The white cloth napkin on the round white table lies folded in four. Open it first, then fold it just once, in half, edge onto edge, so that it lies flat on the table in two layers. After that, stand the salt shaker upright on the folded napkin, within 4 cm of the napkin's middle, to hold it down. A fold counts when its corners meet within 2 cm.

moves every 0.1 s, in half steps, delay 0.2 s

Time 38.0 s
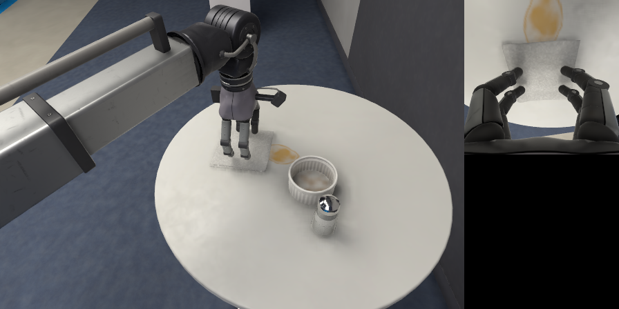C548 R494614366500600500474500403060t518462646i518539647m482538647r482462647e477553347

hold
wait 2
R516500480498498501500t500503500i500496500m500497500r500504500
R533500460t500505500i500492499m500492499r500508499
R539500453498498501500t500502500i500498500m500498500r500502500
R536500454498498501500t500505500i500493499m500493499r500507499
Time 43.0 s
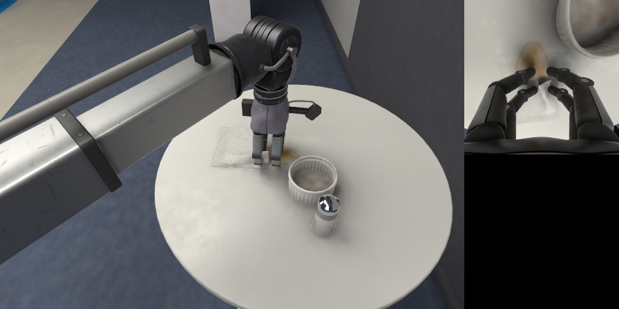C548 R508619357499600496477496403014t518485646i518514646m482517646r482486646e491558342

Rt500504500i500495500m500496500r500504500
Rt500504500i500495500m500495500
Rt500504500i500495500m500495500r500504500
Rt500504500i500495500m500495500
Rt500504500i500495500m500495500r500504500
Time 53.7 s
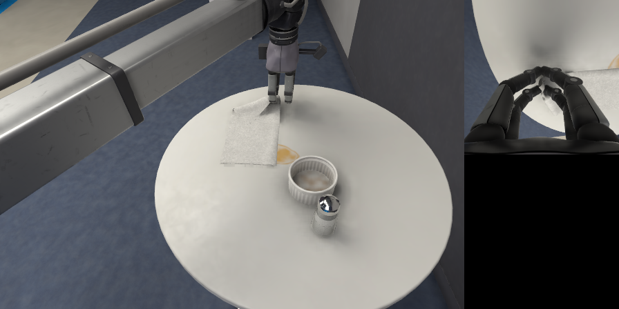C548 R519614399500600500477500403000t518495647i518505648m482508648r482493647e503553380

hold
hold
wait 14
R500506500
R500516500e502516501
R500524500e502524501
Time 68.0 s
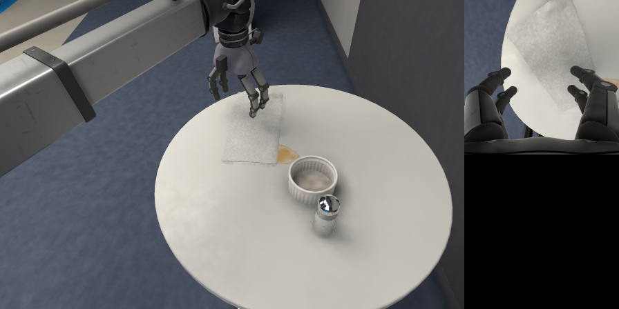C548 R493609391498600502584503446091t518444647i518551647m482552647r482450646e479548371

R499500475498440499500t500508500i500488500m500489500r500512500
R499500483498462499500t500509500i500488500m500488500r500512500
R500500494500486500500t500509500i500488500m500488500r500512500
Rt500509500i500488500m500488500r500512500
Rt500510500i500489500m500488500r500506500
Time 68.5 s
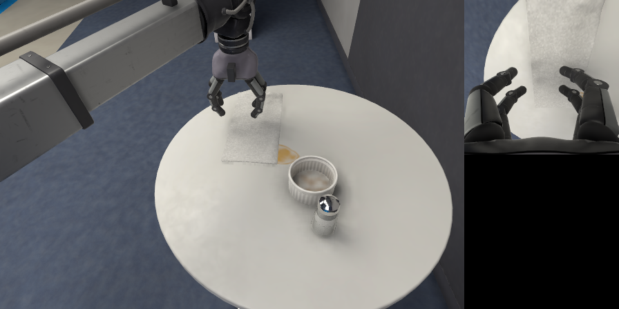C548 R493609386497600500599503485061t518457647i518534647m482535647r482467647e478548367

Rt500512500i500495500m500494500r500505500
Rt500512500i500496500m500495500r500504500
Rt500506500r500501500
Rt500503499i500492498m500491498r500508498
Rt500502500i500499500m500499500r500501500
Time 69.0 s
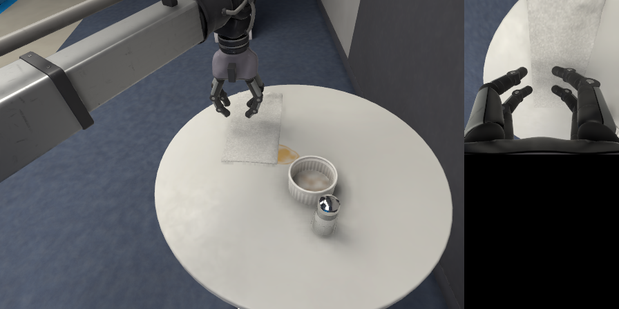C548 R493609386497600500599503485035t518472647i518524647m482524647r482476647e479548367

Rt500503499i500498499m500497499r500502499
R500502500t500508499i500493498m500493498r500507498
Rt500503500i500502500m500502500r500498500
R500502500t500502500i500498500m500498500r500502500
R500504500t500499501i500506502m500506502r500495502
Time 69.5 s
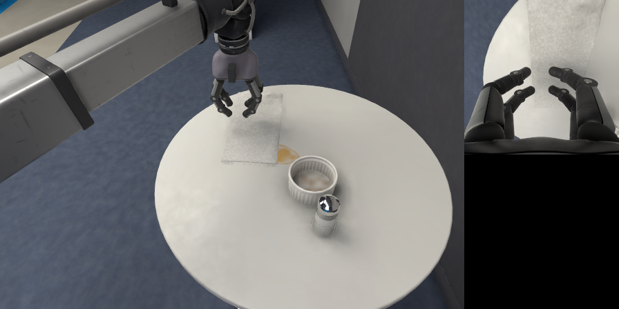C548 R493609386497600500599503485023t518478646i518517645m482517645r482482645e479548367

R500506500i500504501m500504501
R500506500
R500506500
R500506500
R500508500
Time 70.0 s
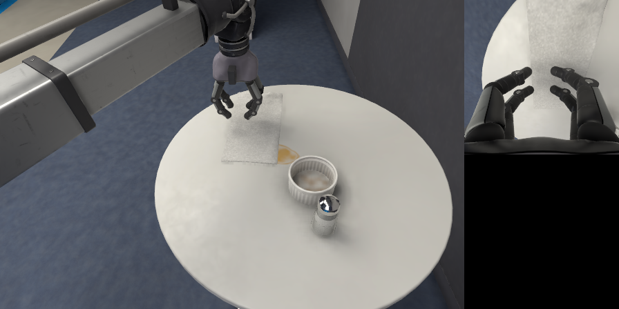C548 R493611386497600500599503485029t518477647i518523647m482523647r482478647e479549367

R500508500
R500510500
R500510500
R500510500
R500510500
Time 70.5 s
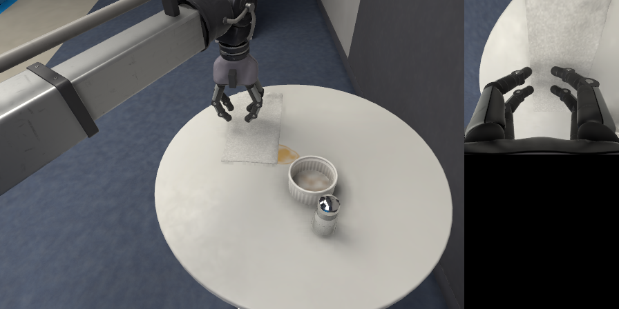C548 R493613386497600500599503485029t518477647i518523647m482523647r482478647e479552367

R500510500
R500510500
R500510500
R500510500
R500510500
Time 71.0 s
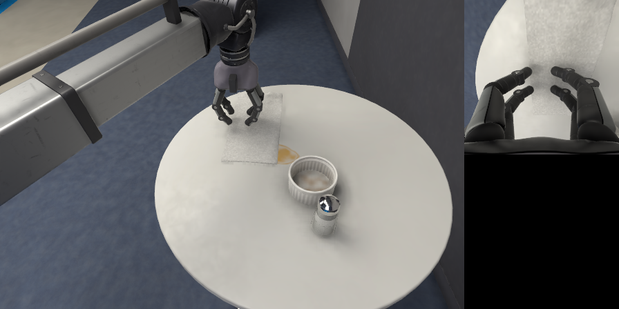C548 R493616386497600500599503485029t518477647i518523647m482523647r482478647e479554367

R500510500
R500510500
R500510500
R500510500
R500508500
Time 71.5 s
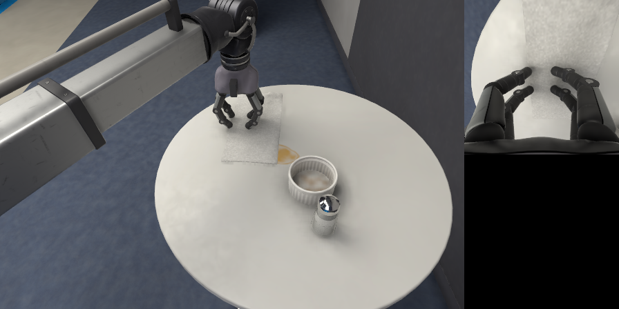C548 R493619386497600500599503485029t518477647i518523647m482523647r482478647e478557367

R500500500
hold
hold
Ri500501501
hold
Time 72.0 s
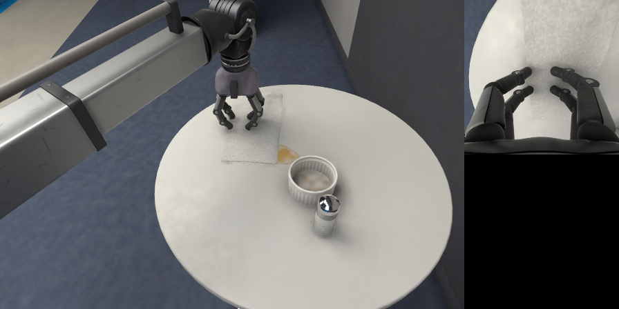C548 R493619386498600500599502485029t518477647i518523646m482523646r482477647e478558367

Rt500503500i500499501m500499501r500502500
R504500499t500505500i500496500m500493500r500505500
R509500498501500502500t500505500i500495500m500495500
R511500499501500504500t500505500i500495500m500495500r500505500
R511500499t500505500i500496500m500495500r500505500
R509500498i500496500r500505500
Rt500504499i500495499m500495499r500507498
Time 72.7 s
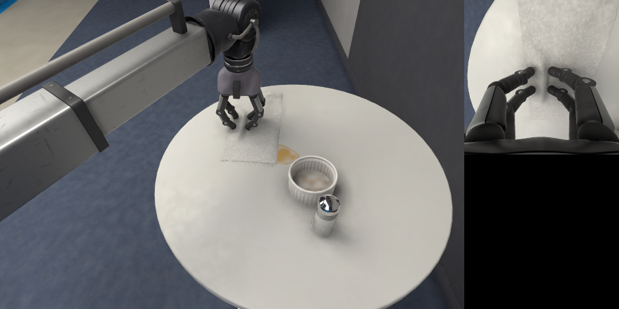C548 R494619386496600501599504485017t518484647i518517646m482516646r482482647e481558366

Rt500509496i500487495m500488495r500514494
Rt500512495i500484493m500484493r500517493
Rt500508497i500489496m500489496r500510496
Rt500504499i500495499m500494498r500505499
Rt500502499i500497499m500496499r500503499
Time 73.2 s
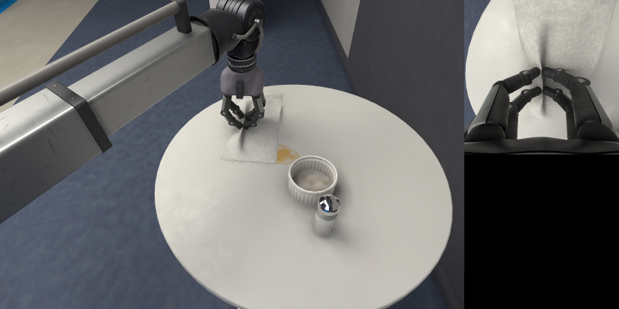C548 R495619386496600501599504485000t518492644i518507644m482508644r482493644e482558366

Rt500501500i500499500m500498500r500502500
Ri500500501m500499500r500500501
Rt500500501i500502501m500501501r500499501
R500494500t500499501i500502501r500498501
R500486500e502486501
R500482500i500501501e502482501
Rm500501500
hold
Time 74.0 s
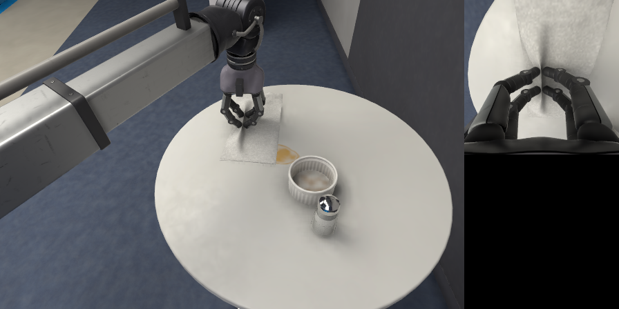C548 R495617386496600501599504485003t518491646i518510645m482509646r482490646e482555366

Rt500496501i500503501m500504501r500497501
R500500500
hold
Rt500499500
Rr500499500
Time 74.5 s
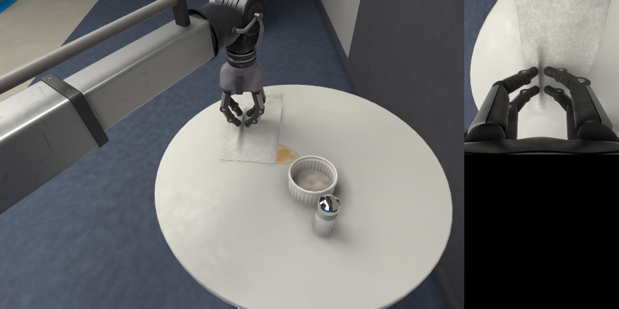C548 R495616386496600501599504485009t518487647i518512647m482512646r482488647e482555366

hold
Rt500501500i500499500r500501500
Rt500505500i500494500m500495500r500505500
hold
Rt500505500i500494500m500495500r500505500
Rt500505500i500495500m500495500r500505500
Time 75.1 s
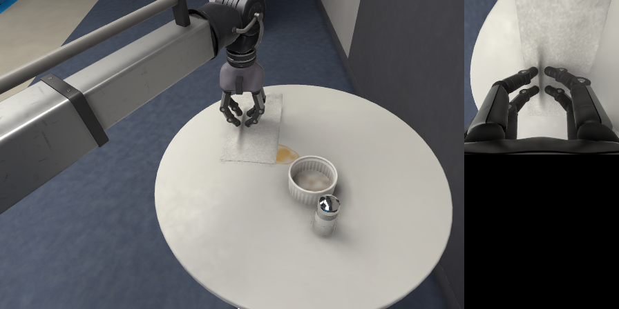C548 R495616386496600501599504485005t518490647i518510647m482511647r482490647e482555366

Rt500502499i500496498m500497499r500503499
Rt500507497i500489495m500490496r500510496
Rt500513494i500481491m500483492r500517492
Rt500515493i500479489m500480489r500520489
hold
Rm500481490
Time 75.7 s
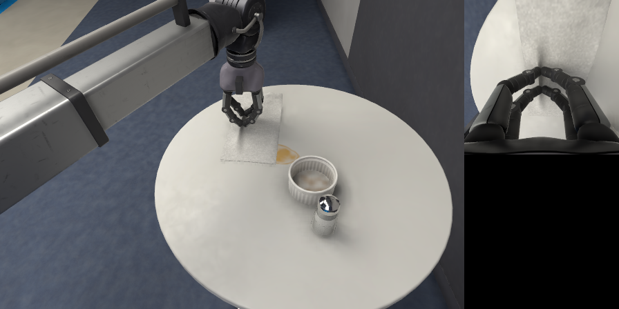C548 R495616386496600501599504485000t518495646i518505647m482505646r482495646e482555366

Rr500519490
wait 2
R500494500
R500482500e500482500
R500470500e500472500
R500470500e500470500
R500484500e500484500
hold
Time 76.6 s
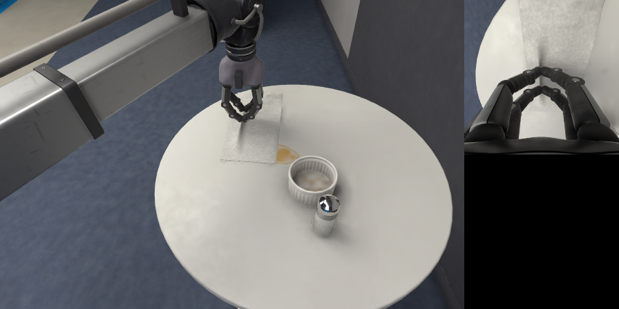C548 R495611386496600501599504485000t518495646i518505647m482505646r482495646e482550366

hold
hold
hold
R496500501t500512494i500481490m500483491r500517491
R494500500499500502500t500502497i500494495m500494496r500505496
R496500501t500488500i500511499m500511500r500489500
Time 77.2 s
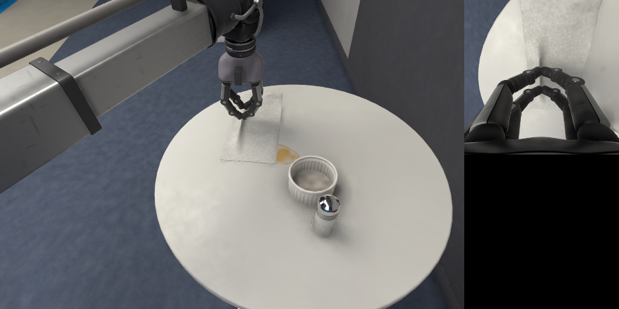C548 R495611386496600501599504485000t518494646i518505647m482505646r482495646e481549366

Rt500483500i500519500m500519501r500481501
Rt500484501
Ri500513501r500488501
hold
hold
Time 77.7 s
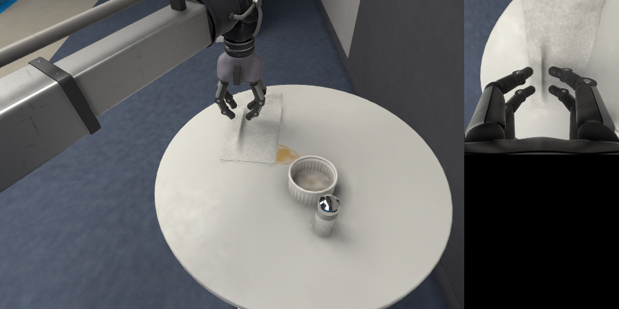C548 R494611386495600500599505485030t518477647i518522646m482523647r482477647e481549366

hold
hold
R500502500
R500504500
R500506500
R500506500
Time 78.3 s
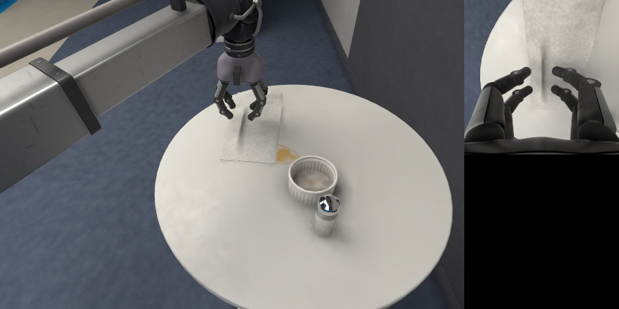C548 R494611386495600500599505485033t518476647i518525646m482524647r482475647e481550366

R500506500
R500506500
R500508500
R500510500
R500510500
